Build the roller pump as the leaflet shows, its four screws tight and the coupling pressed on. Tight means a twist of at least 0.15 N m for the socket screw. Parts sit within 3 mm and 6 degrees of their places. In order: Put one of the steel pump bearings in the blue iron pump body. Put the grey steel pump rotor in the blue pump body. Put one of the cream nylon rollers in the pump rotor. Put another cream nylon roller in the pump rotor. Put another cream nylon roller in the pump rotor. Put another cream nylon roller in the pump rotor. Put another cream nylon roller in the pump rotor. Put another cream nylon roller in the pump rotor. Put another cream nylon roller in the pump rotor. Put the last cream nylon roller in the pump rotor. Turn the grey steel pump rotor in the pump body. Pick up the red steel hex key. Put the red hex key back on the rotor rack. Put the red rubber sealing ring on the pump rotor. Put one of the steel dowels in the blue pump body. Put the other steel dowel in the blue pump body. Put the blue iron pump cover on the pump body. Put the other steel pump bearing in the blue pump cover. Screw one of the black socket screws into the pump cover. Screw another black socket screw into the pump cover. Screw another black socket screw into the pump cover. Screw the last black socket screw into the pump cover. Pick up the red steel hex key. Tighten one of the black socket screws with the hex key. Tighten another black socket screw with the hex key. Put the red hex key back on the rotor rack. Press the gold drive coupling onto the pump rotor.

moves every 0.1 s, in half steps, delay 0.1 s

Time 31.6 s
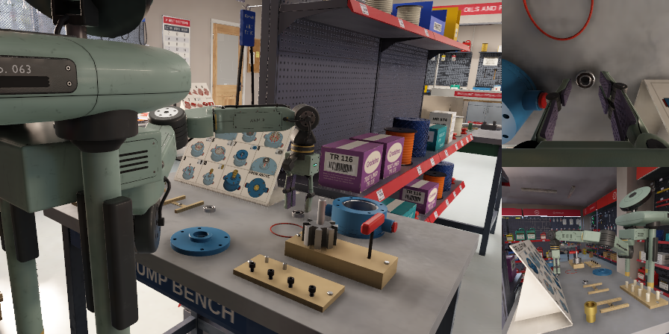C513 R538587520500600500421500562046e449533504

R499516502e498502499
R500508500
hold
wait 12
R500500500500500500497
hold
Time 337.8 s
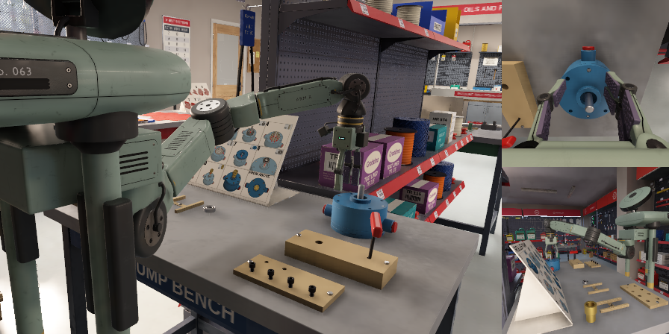C513 R562563507501600500562499579064e472525497

R402504509e400496521
R397506503
R389506501e391498508
R389508503498500501495
R389510503e395506497
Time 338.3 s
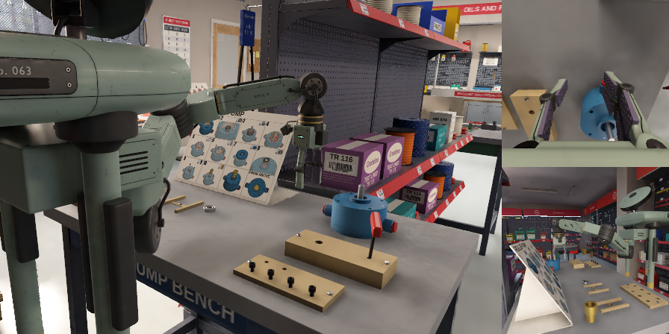C513 R534565508501600501562498579058e443525500

R393512504
R394512507
R394516515499500502497e403518482
R399524527499500502507
R401528538e419528478
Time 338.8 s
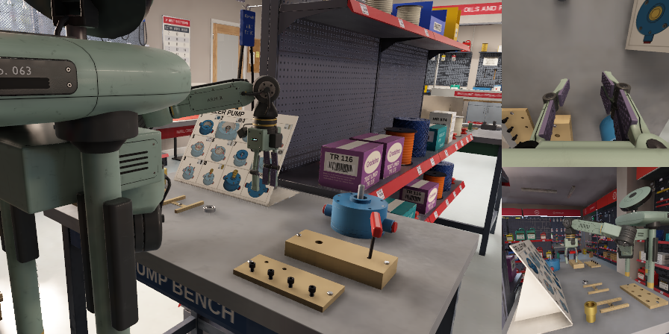C513 R506568511501600501562498579051e416530496

R405532541
R412528537e434528475
R422526533
R431522530499500502503e453516476
R443518523499500502503e460498472
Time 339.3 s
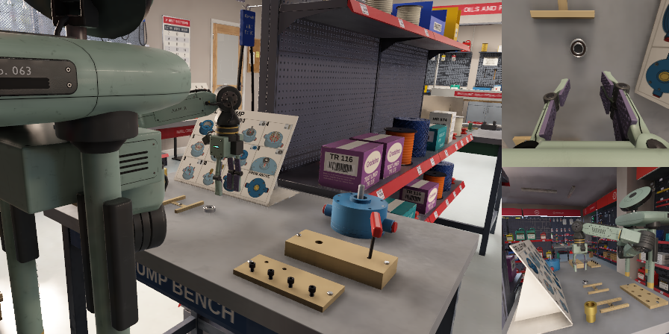C513 R483576521501600500562499579053e398538490

R453516518499500502495e467482470
R472520511
R491524504
R500522500
R500514500
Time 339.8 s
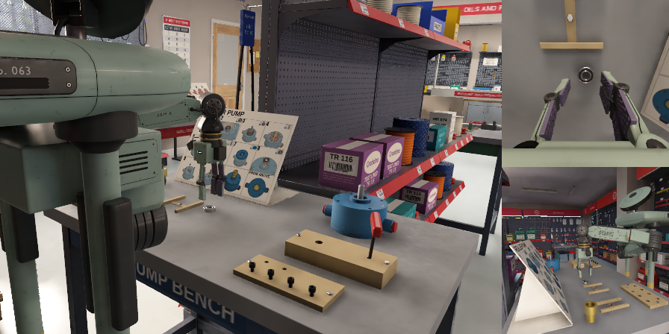C513 R474581524500600500562500579050e394537486

R500506500
hold
hold
R500502500
R500504500500500500503
R499506502500500500503e497496497
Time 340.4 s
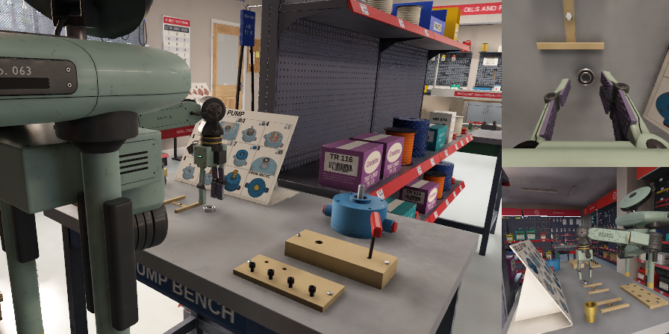C513 R474583524500600500562500579050e393538486

R498508501500500500497
R498510501
R499514502500500500493
R499516502
R498516501
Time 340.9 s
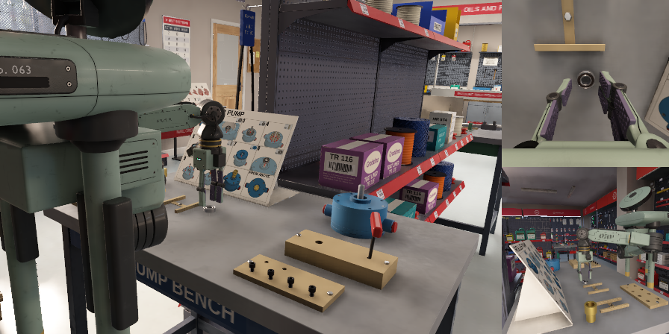C513 R474586525500600500562500579045e393539486

R498514501
R500510500
R500506500
R500504500
hold
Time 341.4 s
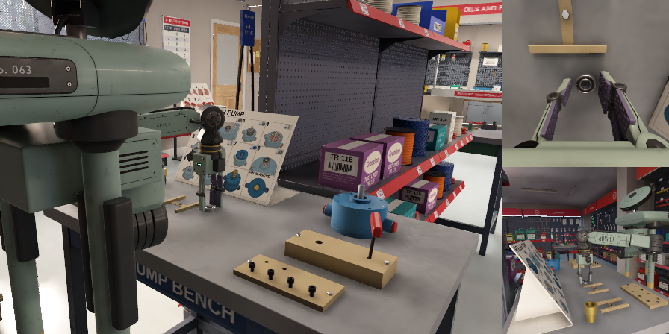C513 R474589525500600500562500579045e393540486

hold
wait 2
R502502499500500500495
R502504499
R502504499
hold
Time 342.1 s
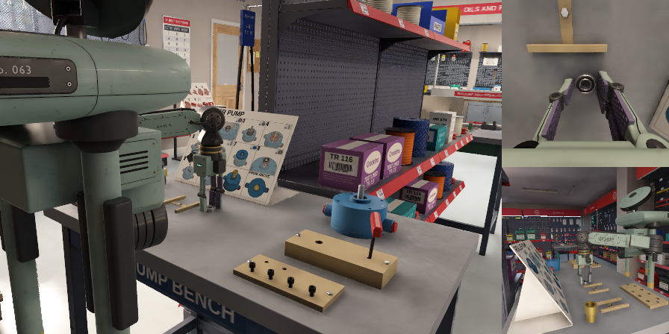C513 R474589525500600500562500579040e393541487

hold
R500500500500500500460
hold
hold
hold
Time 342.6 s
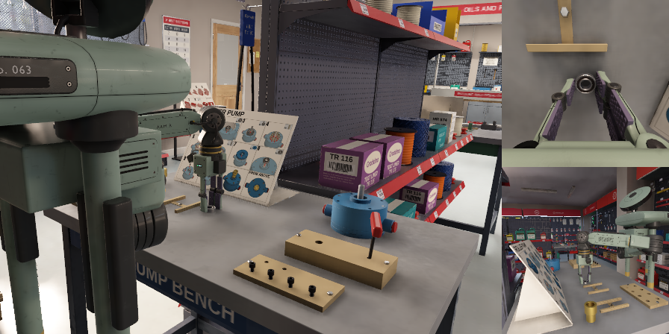C513 R474589524500600500562500579034e393541487

hold
hold
hold
hold
R500496500
R500492500
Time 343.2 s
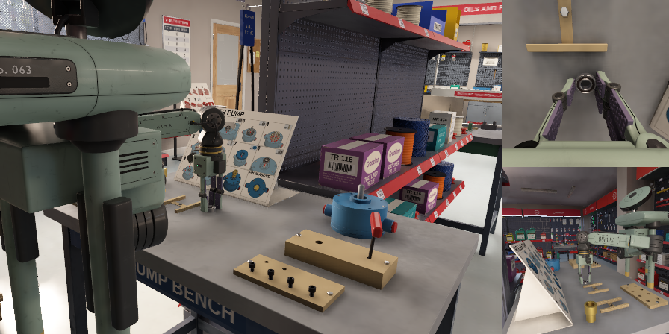C513 R474589524500600500562500579033e393541487

R500486500
R502478501
R504470499e505480497
R507466496
R520466489
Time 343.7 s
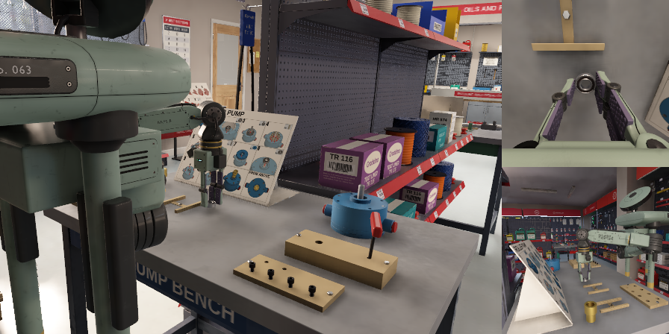C513 R475584524500600500562500579033e394537486

R534468483
R544470477
R551468473e536472513
R560466472
R567464470
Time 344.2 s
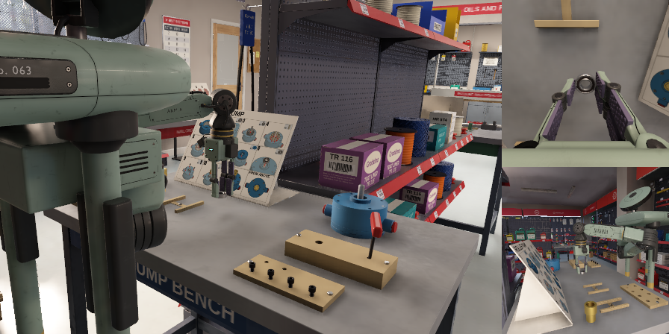C513 R485575519500600500562500579033e403531490

R572460469e556466516
R575456465
R577454464
R581454465e572464510
R584458468e579480517
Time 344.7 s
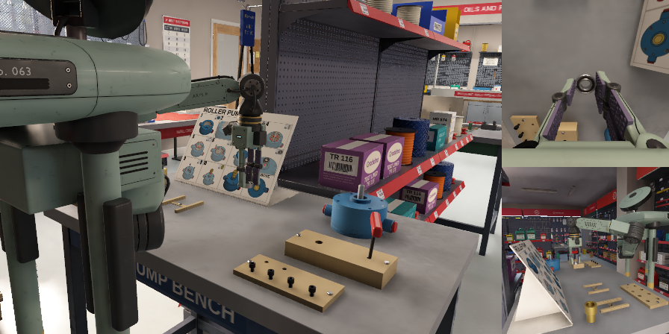C513 R505564510500600500562500579033e421522494

R587466473e585502525
R591478481
R596486486
R598488487e593488502
R597488489
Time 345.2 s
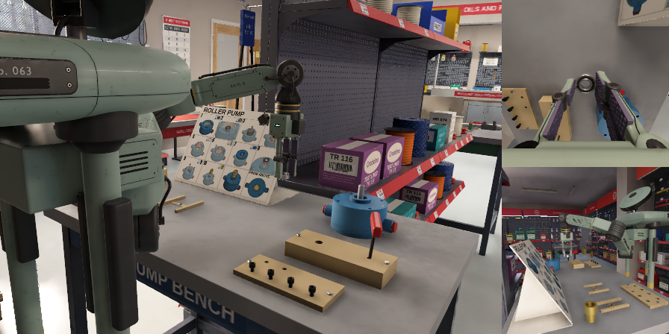C513 R530557504499600499562501579033e446520498

R597488489
R595490490e592494485
R592490491
R584492491
R575496493
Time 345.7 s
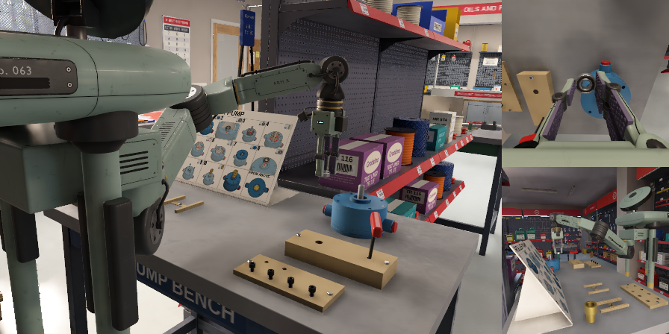C513 R555554501499600499562501579033e471520494

R568498495e565500475
R560500494
R553500497
R544506500
R535510500
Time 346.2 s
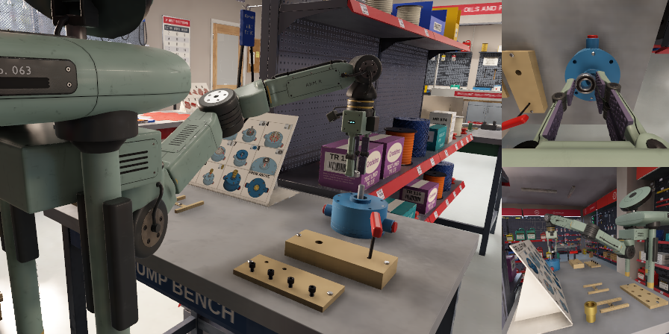C513 R571553499500600499562501579033e487521488

R521516500
R508518500
R502514501
R499508502
R500504500
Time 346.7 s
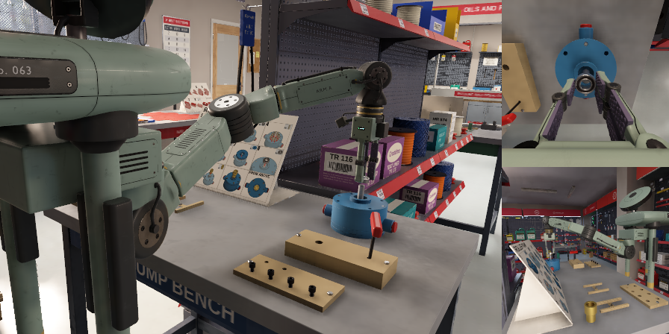C513 R575557499500600500562500579033e489523488

hold
hold
hold
R500502500
R500504500
R500506500
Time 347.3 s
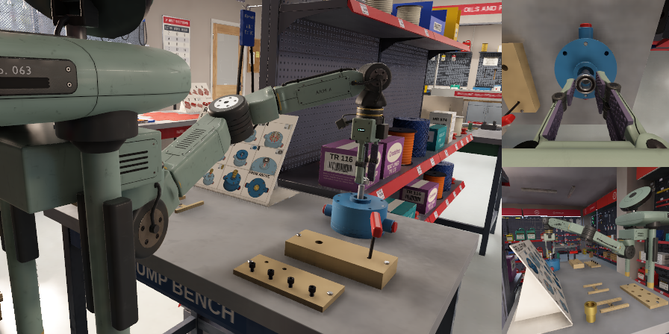C513 R575558499500600500562500579033e489524488

R498506501
R498506501
R499504502
R502504501
R502506501
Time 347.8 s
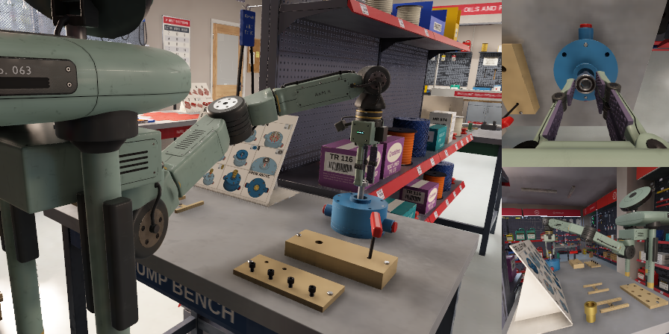C513 R575559500500600500562500579033e489524489

R500506500
R498506499
hold
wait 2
R498502499
hold
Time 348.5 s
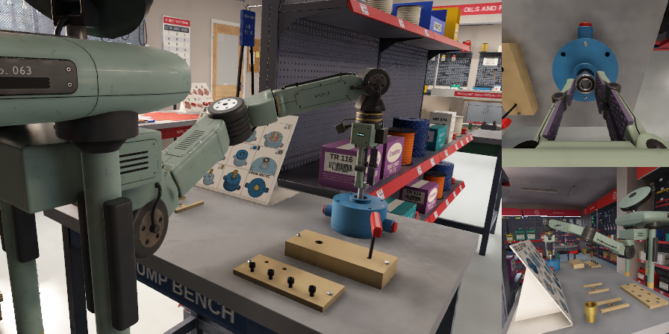C513 R575560499500600500562500579033e488525489

R500506500
R500510500e496498501
R500512500
R498510499
R498512499
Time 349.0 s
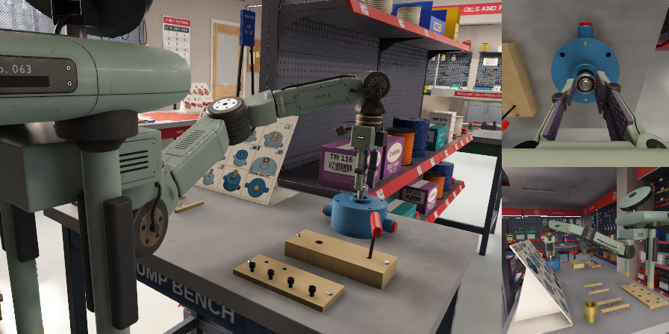C513 R575563499500600500562500579033e488525490

R498512499
R498512499
R498510499
R500508500
hold
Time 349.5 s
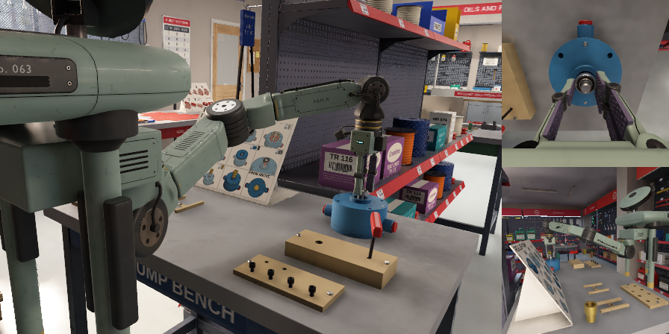C513 R575565499501600500562500579033e487526491

R500502500
hold
hold
R498502499
R498504499
R498504499
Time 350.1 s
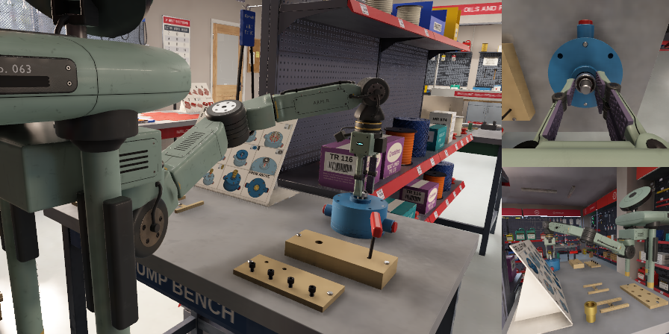C513 R575566499500600500562500579033e487527491

R498504499
R498504499
R498506499
hold
R498504499
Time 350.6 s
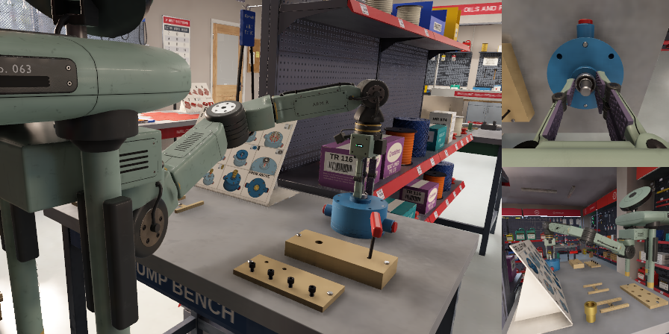C513 R575567499500600500562500579033e487527491

R498504499
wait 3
R498502499
R496500499
hold
R496502501
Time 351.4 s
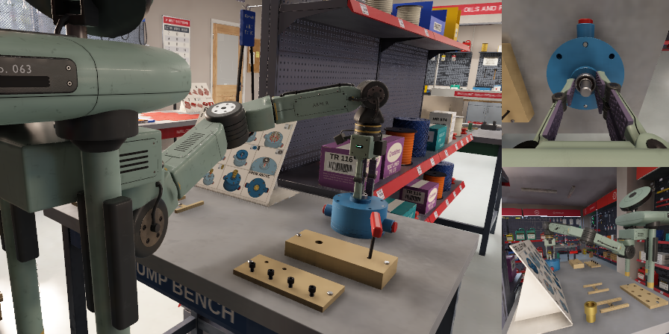C513 R575568499501600500562500579033e487527491

hold
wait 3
R496502499500500500506
R496500499
R496500499499500502515
hold
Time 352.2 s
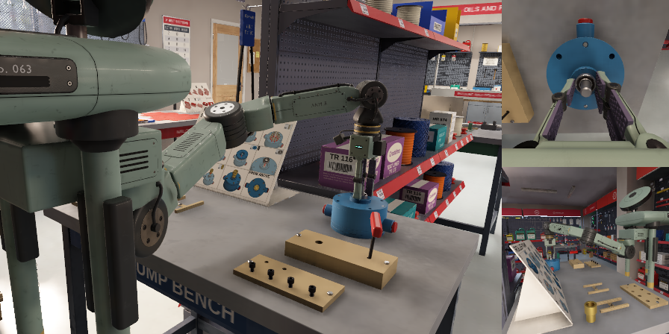C513 R575568499501600500562499578039e486528492

hold
R502500501500500500493
hold
hold
hold
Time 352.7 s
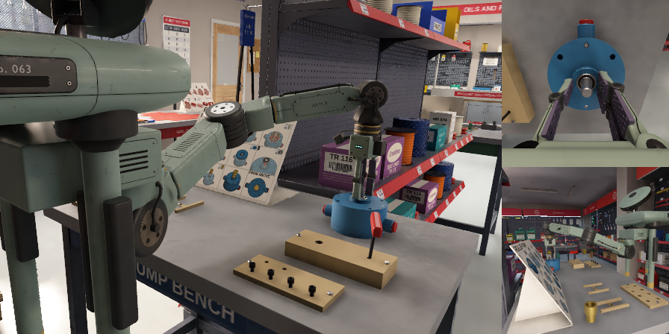C513 R575568499500600500562500578041e487528492

hold
R498496501
R495490503
R490484507
R483478510
R469478514e472482504
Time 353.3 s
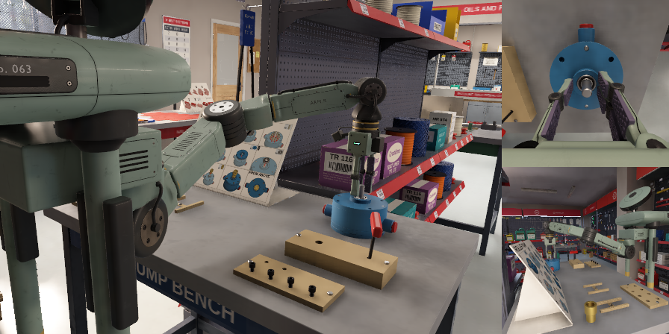C513 R573565501501600500562500579041e485526492

R456482514500498500503
R446488505500490500500
R446488493500482500496
R450492479499474502500
R459496469499470502492
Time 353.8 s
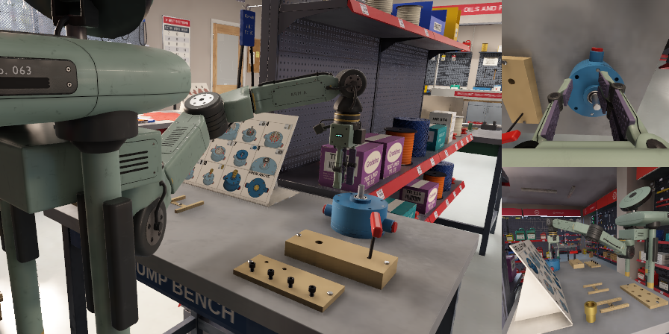C513 R560561500501600501552499585036e471522495

R461496464499466502500e460496509
R457494462498464499500
R455494462498462499500
R455496462498462501496e461498505
R455496460498462501500
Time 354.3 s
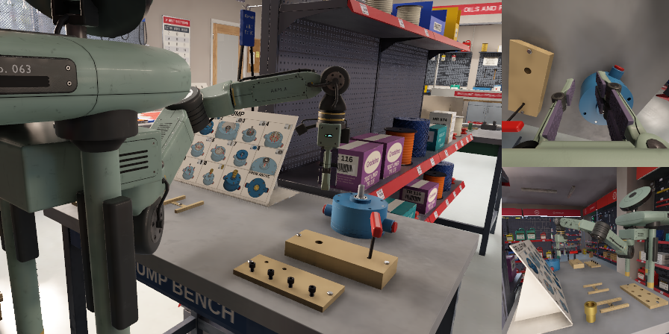C513 R548560490501600501521499598030e460520497

R457498462499464502500e465504505
R461500464499462502500
R469504464498462501500e477508506
R473506465498464499500e485516510
R474508467498464499503
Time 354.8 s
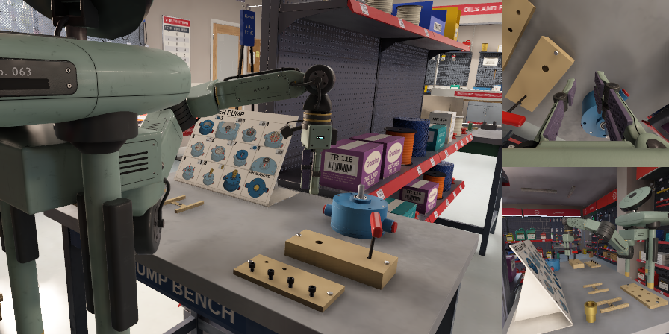C513 R538560481501600501487499599030e452522498

R476510468500462500500
R478510467499462502500e487500500
R477508466498464501496e491514508
R476508468498464499495
R476510468500462500500
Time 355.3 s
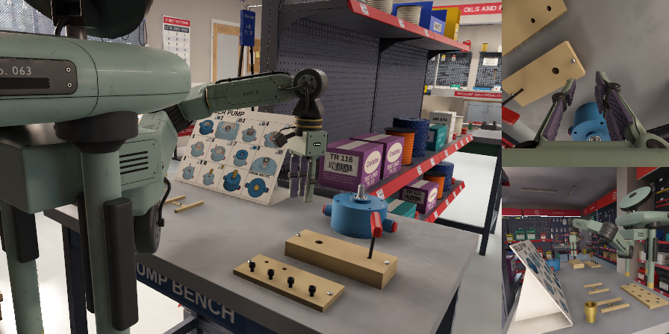C513 R532563472501600500454500589028e447522499

R477510466499464502500e489502501
R477510464498462501500e494514507
R477510466498462499500
R477510466500464500500e491506502
R477510466500464500500e498514506
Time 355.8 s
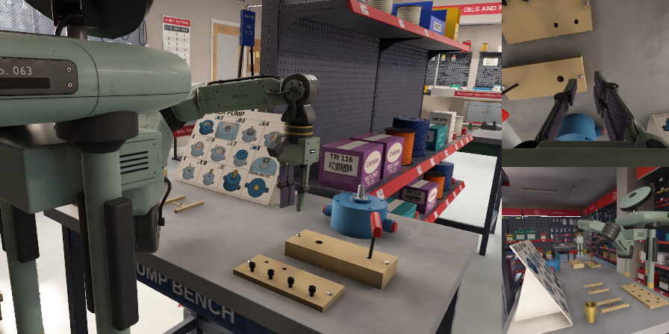C513 R525565463501600501426500567028e444523499

R478512467498464499500
R477512466498462501503
R477510466499462502500e492496498
R478510469500464500500e498510506
R476512468500464500496
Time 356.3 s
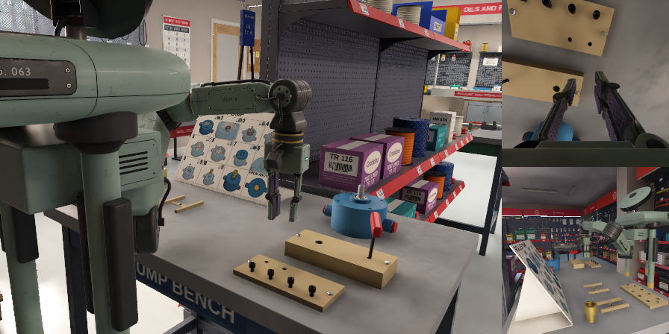C513 R519568454501600501408500539031e443523499

R476510468500462500500e496502501
R476508468498464499500e502514507
R478510469498464499500e506516508
R478510469499462502500e500500500
R477508466499462502500e499496498
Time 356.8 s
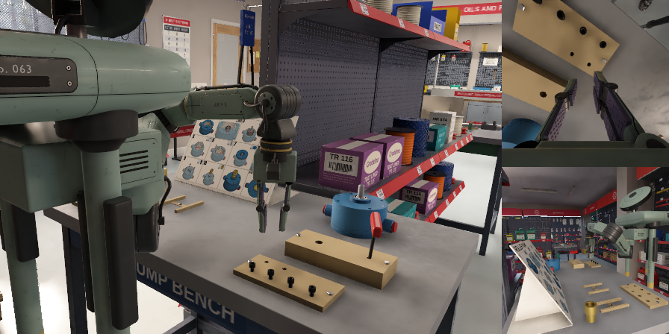C513 R512571445500600501400500505027e442524500

R477508466498464499500
R476512468498468499503
R473520469500472500500e500498500
R475528470500474500496e512514510
R479534471498478499500
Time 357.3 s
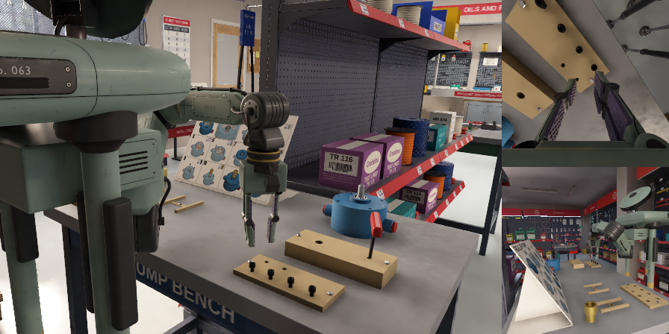C513 R506576436501600501403501476028e442523499

R482534476498482501500
R489534486499490502500
R495532494
R499526498
R501516498
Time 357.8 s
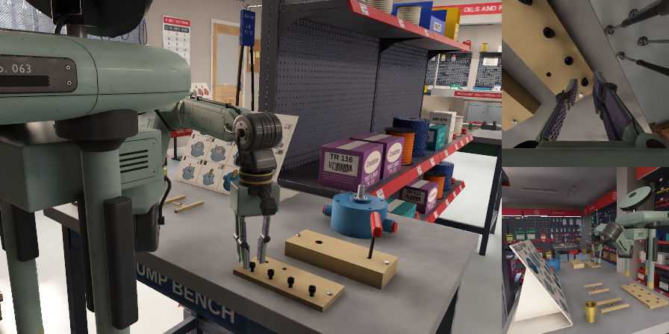C513 R503584433500600501405500468025e443523499

hold
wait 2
R499502502500500500503
R501502502500500500494
hold
R501500502
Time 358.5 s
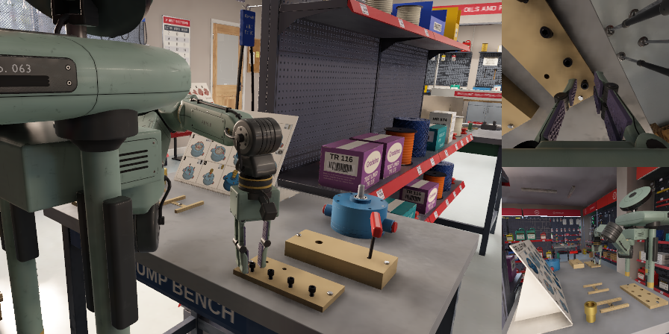C513 R503585433500600500405500468023e443523499

R501500502500500500481
hold
hold
hold
hold
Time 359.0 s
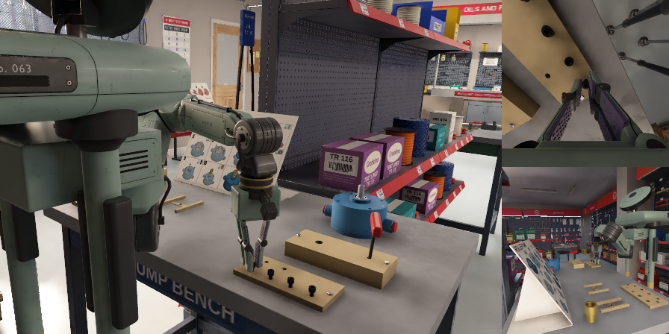C513 R504585433500600500405500468011e443523500

hold
hold
hold
R500496500
R500492500
